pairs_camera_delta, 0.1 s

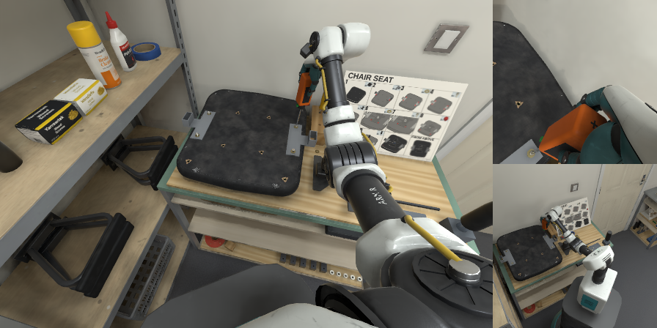R 210 -265 728, -5 61 79, -21 -78 59, 36, tips 14 21 124, 23 71 125, 6 71 125, -10 43 56, -22 42 51. Base. Head -20 50. Camera 677, 0 -63 -78

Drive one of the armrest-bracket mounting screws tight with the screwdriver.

position x=+0 y=-1 z=+0 rotation rx=-0.1 ry=+0.0 rz=+0.0 grip=-15 thumb thumb_x=+3 thumb_y=+33 thumb_z=-11 index index_x=-2 index_y=-19 index_z=-5 middle middle_x=-1 middle_y=-17 middle_z=-6 ring ring_x=+0 ring_y=-1 ring_z=+1 little little_x=+1 little_y=-1 little_z=+1 | base forward=+0 left=+0 turn_left=+0.0
